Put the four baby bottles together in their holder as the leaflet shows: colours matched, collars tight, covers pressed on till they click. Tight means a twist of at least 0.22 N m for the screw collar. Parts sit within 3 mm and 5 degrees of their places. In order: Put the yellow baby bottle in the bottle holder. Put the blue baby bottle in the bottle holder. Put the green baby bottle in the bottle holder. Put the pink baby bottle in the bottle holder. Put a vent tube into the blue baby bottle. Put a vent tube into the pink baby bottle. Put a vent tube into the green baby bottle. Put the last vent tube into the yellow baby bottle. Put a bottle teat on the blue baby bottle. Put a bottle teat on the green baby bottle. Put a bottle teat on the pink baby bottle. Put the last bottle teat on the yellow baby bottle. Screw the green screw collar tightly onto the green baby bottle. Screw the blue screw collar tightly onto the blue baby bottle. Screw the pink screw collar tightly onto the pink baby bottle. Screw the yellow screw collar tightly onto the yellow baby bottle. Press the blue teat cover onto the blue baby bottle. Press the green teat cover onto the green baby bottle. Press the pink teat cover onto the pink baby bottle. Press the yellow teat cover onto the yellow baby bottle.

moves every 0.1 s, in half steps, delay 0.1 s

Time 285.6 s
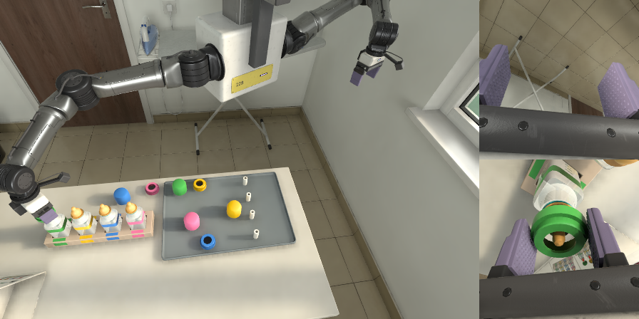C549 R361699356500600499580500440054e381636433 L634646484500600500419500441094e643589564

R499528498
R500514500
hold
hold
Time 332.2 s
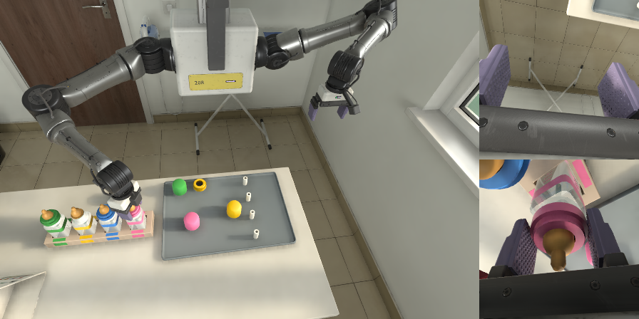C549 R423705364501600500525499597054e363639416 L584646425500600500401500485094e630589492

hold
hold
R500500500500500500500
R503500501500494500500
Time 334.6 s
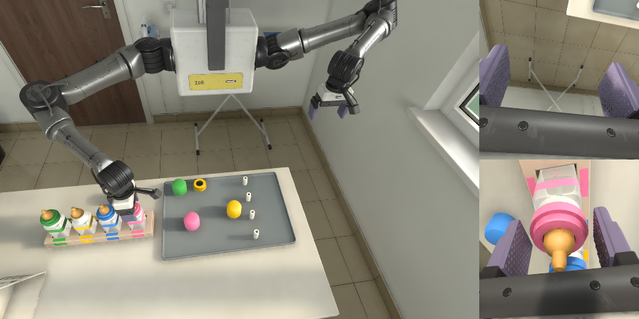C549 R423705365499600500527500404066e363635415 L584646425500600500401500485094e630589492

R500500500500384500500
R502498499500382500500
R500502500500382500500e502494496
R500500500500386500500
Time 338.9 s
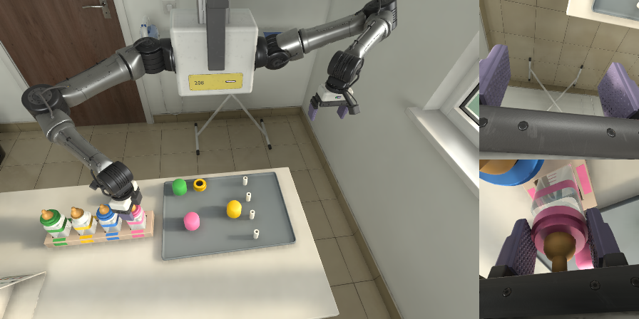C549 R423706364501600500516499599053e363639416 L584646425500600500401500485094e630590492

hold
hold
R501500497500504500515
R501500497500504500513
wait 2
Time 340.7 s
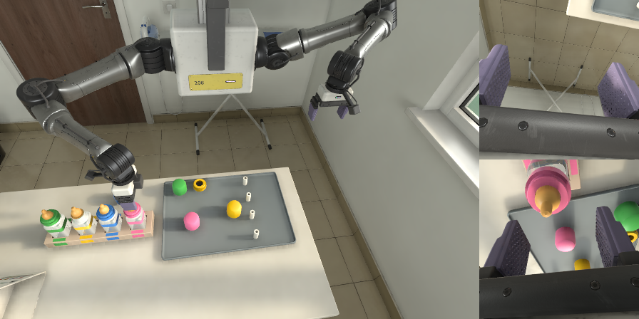C549 R428690369501600500482500598071e362633416 L584646425500600500401500485094e630590492

R586530588502416499500 Le500502500
R589542593503420501500
R591542592500422500500
R589554589500422500500
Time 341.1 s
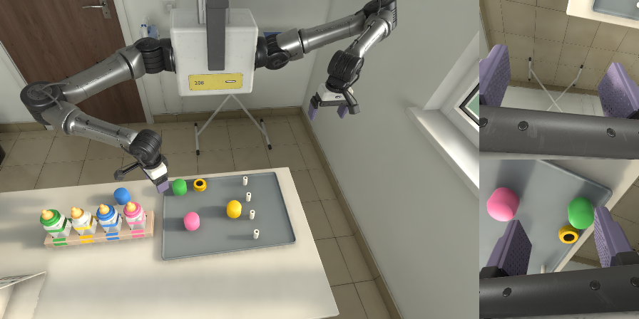C549 R445694387500600500428500570068e368634411 L584646425500600500401500485094e630589492

R586556588502422499500
R584566585502420499500
R578576579500418500500
R561582562500424500500
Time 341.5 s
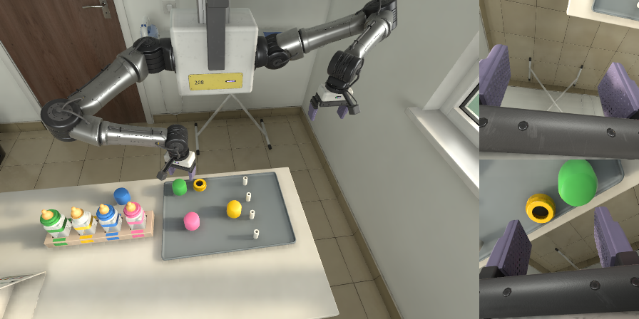C549 R463706405500600501402500520068e383642401 L584646425500600500401500485094e630589492

R539580542502434499500
R518560522502454499500e533528492
R506536510500474500500
R501516502500490500500
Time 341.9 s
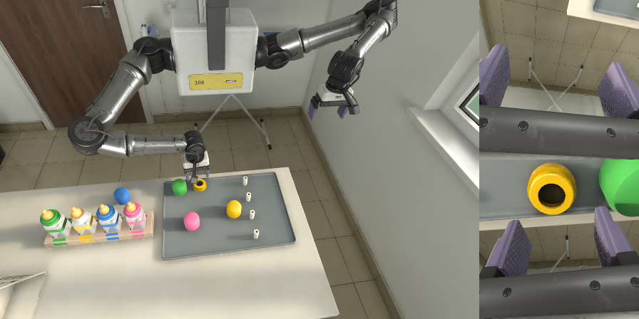C549 R472722415500600501404500473068e396652397 L584646425500600500401500485094e630589492

hold
R498500501500500500500
hold
R501502497
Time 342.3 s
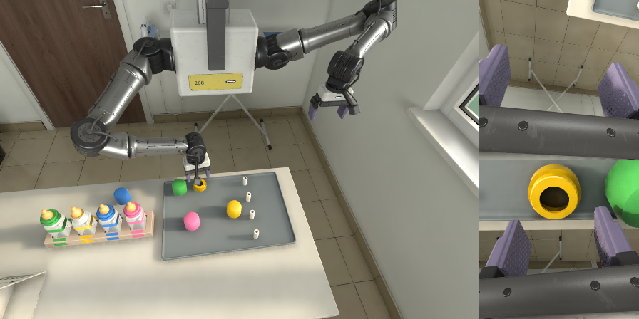C549 R472724416500600501405500468068e397653397 L584646425500600500401500485094e630590492

R504510488
R506520480
R507532477
R506540480499500498500
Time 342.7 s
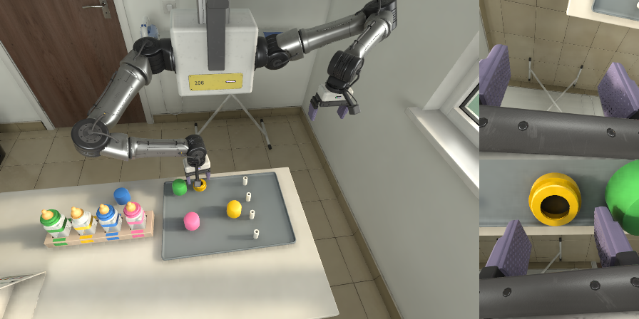C549 R473726414499600501405500468068e397654397 L584646425500600500401500485094e630590492

R505534490
R502522499
R500510500
hold
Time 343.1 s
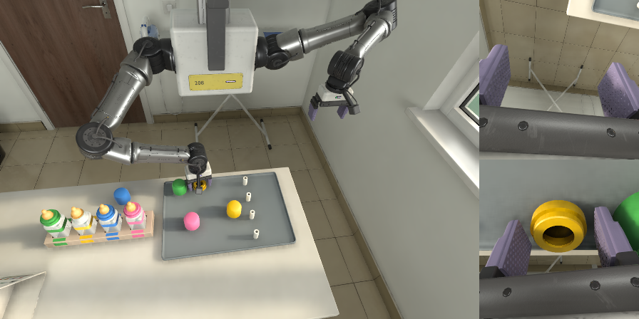C549 R474733411500600501405500468068e399657397 L584646425500600500401500485094e630590492

hold
R500500500500500500482
hold
R500502500
hold
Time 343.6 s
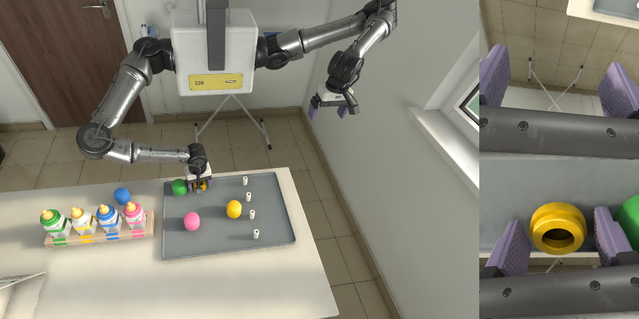C549 R474733411500600500405500468068e399658397 L584646425500600500401500485094e630590492

hold
hold
hold
R501500502500500500494
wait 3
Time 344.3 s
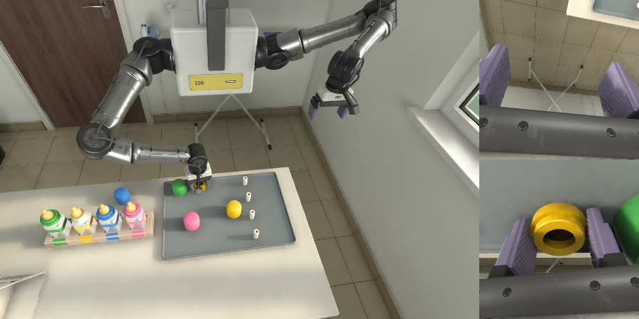C549 R474733411500600500405500468053e399658397 L584646425500600500401500485094e630590492

R500484500
R500466500
R499450498e495464491
R498448497
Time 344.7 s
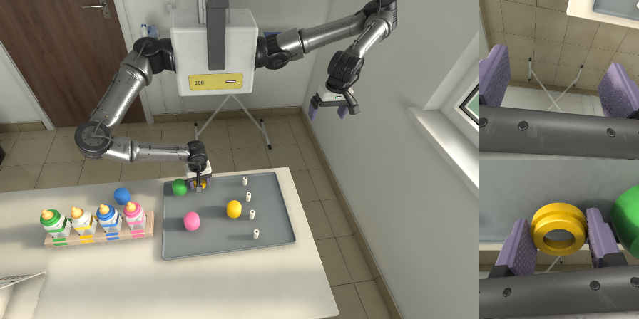C549 R474729411500600500405500468053e398656397 L584646425500600500401500485094e630590492

R499456498
R500472500
R501486502
hold
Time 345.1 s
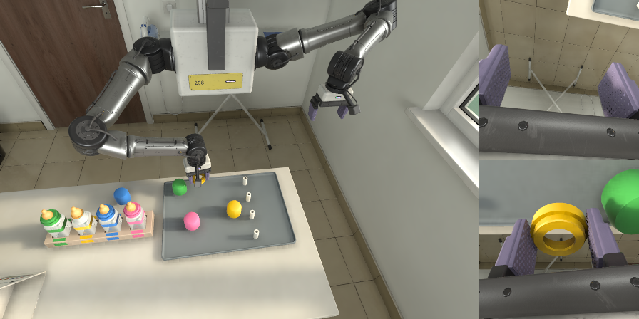C549 R474721411500600500405500468053e397650396 L584646425500600500401500485094e630590492

hold
hold
R491482496500484500500
R478460487500464500500
R449442470500442500500
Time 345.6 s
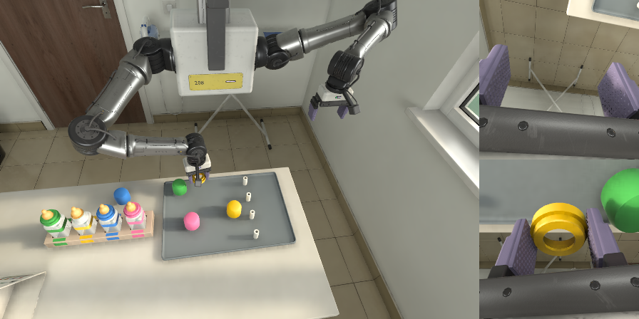C549 R474720411500600501406500465053e396649396 L584646425500600500401500485094e630590492

R424440455501426502500
R401444445501416502500e406424542
R391452440500414500500e403432556
R389458436500414500500
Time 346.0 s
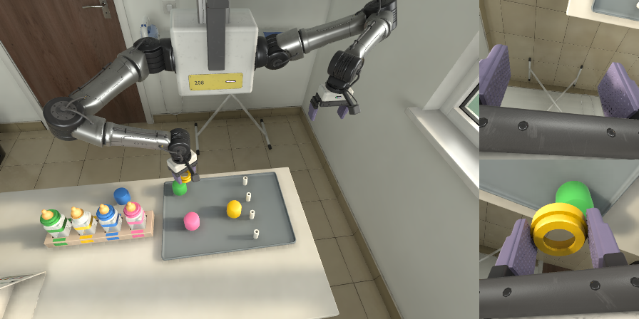C549 R459708403500600501434500425053e382635401 L584646425500600500401500485094e630590492

R387460437500416500500
R388460439498416501500
R386462438498416501500
R387464440499416503500
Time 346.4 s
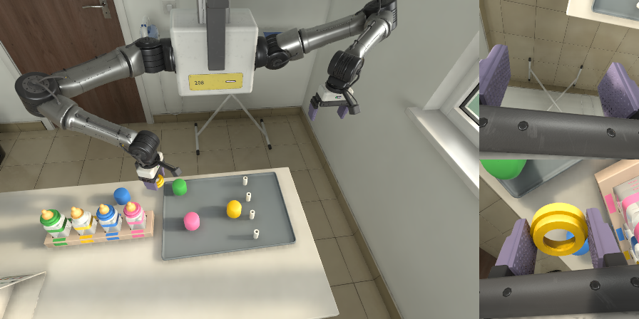C549 R436699390500600500489500401053e363626415 L584646425500600500401500485094e630590492

R387462440501416502500e455484557
R388460439500416500500
R387462437498414501500
R385468437498412501500
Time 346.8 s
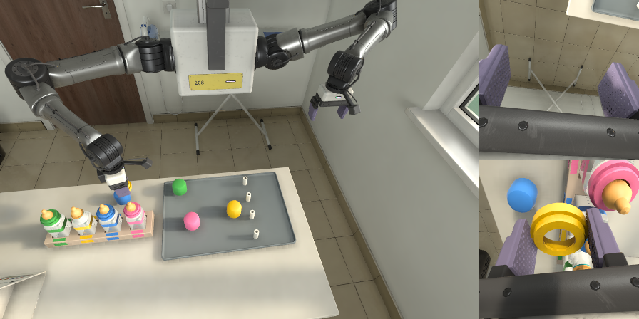C549 R413691377500600500546500411053e352624428 L584646425500600500401500485094e630590492

R387476437498412501500
R398488440498412501500
R415504448498416501500e502498496
R444518466499436503500
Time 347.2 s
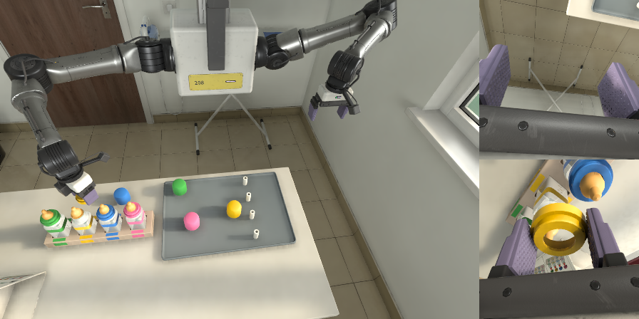C549 R390686364500600500589499455053e349624433 L584646425500600500401500485094e630590492

R473524482499458503500
R491520494500478500500
hold
hold
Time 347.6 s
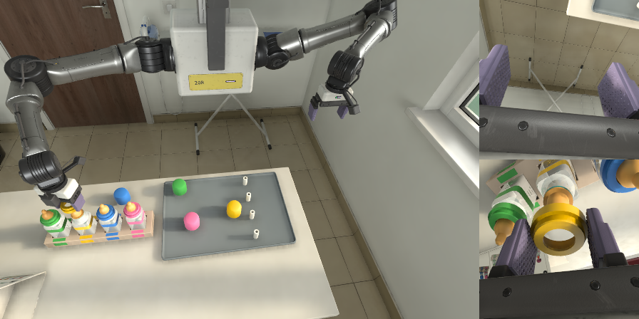C549 R382690359500600500599500487053e350625432 L584646425500600500401500485094e630590492

hold
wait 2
R503500501
hold
hold
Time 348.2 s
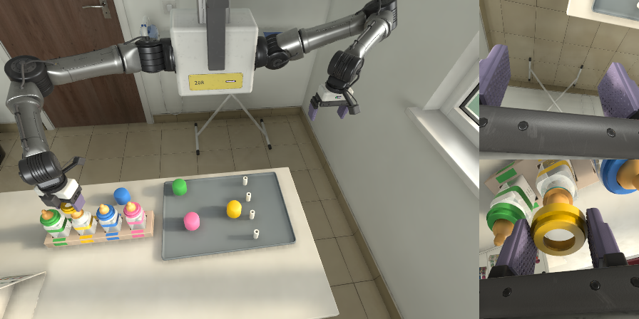C549 R382690359500600500599500488053e350625432 L584646425500600500401500485094e630590492

hold
R499524498
R497548499
R497560499
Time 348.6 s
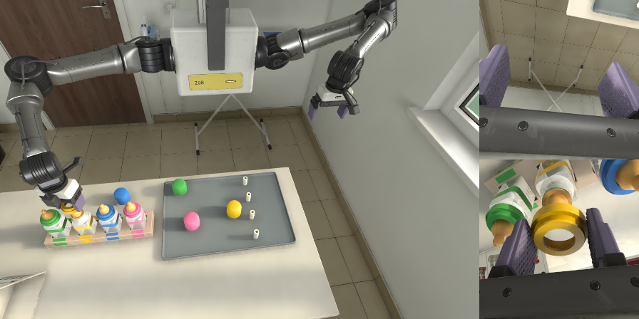C549 R382691359500600500599500488053e350625431 L584646425500600500401500485094e630590492

R499554498498500501500
R500542500
R501530502
R501518502
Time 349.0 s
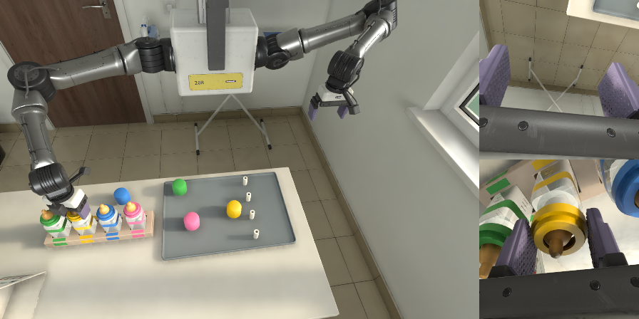C549 R382702359500600499599500488053e351629429 L584646425500600500401500485094e630589492

hold
hold
R501504502
R501504502500506500500
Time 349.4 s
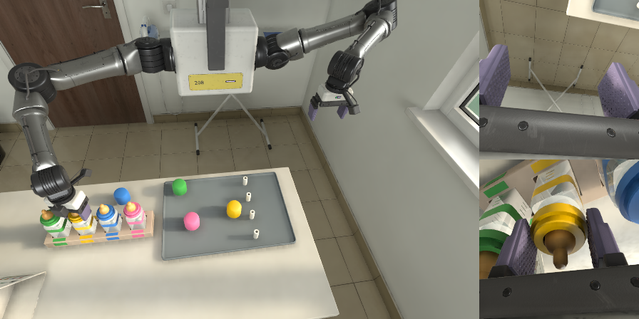C549 R382704359500600499599500488053e351629429 L584646425500600500401500485094e630590492

R501502502500534500500
R500502500500570500500e504494495 Le501500502
R502504499500598500500
R502504499502612499500
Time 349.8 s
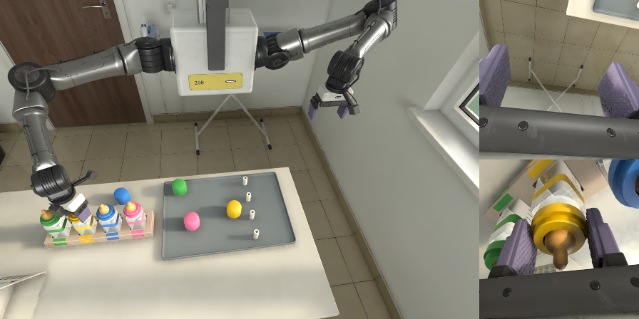C549 R382704359500600499590500457053e351629429 L584646425500600500401500485094e630590492

R502504499500618500500
R500504500500620500500e503498498
R500504500500620500500
R500504500500620500500
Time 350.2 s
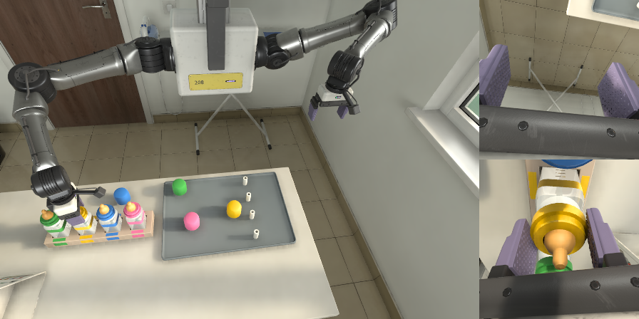C549 R382704359499600500528500404053e352629429 L584646425500600500401500485094e630589492

R500504500500620500500e502498499 Le498500501
R500504500500620500500
R500504500500620500500
R500504500500620500500e502500499
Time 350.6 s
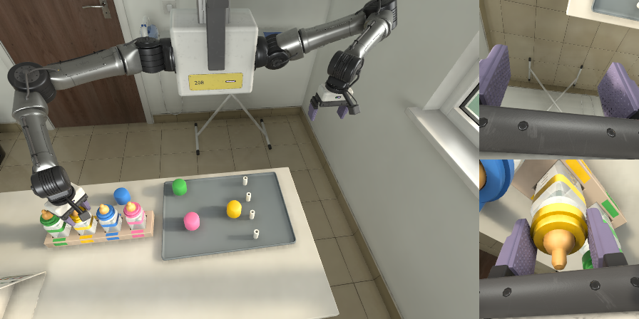C549 R382704359499600500447500415053e352628428 L584646425500600500401500485094e629589492

R500504500499618498500
R500504500499620498500
R500504500500620500500e502498499
R500504500500620500500
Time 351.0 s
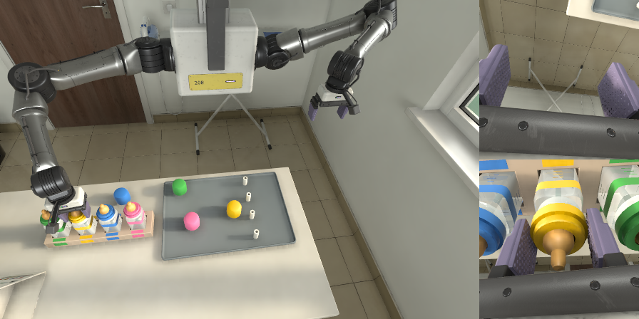C549 R382704358500600500401500484053e352629429 L584646425500600500401500485094e629589492

R500504500500620500500
R501504502499620498500e501500502
R501504502499620498500
R500504500499620498500
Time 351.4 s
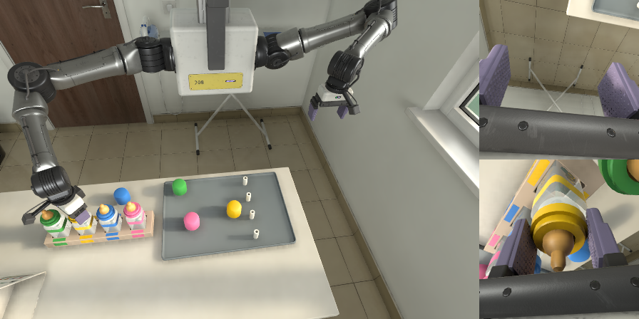C549 R382705358500600500422500563053e352628428 L584646425500600500401500485094e629589492

R500504500499620498500e502498499
R500504500499618498500
R500504500500620500500
R500504500498618501500e499500503
